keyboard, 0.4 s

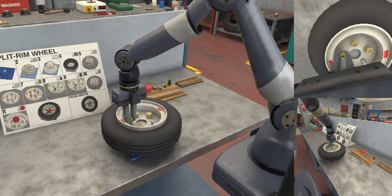R -52 485 737, 1 100 0, 80 -1 60, 16. Base. Camera 573, 1 48 88, 100 -2 0

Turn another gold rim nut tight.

> s1 e51 x7
